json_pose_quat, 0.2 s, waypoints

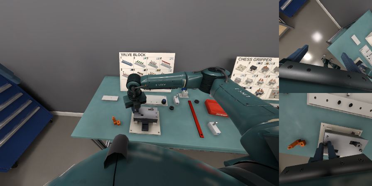R 423 -46 936, 0 0 -100, 16 -99 0, 15. L 403 400 1209, 24 8 -97, 34 -94 0, 110. Base. Head -10 45. Camera 109 -14 1395, 70 -12 -71, -17 -98 0
{"right": {"position": [0.423, -0.046, 0.936], "rotation": [0.001, -0.997, -0.082, -0.001], "gripper": 0.015}, "left": {"position": [0.403, 0.400, 1.209], "rotation": [0.021, -0.977, -0.171, -0.128], "gripper": 0.110}, "base": [0.000, 0.000, 0.000], "head": [-0.176, 0.785]}

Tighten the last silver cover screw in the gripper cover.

{"right": {"position": [0.424, -0.046, 0.936], "rotation": [0.001, -1.000, 0.001, -0.001], "gripper": 0.000}, "left": {"position": [0.403, 0.400, 1.210]}}
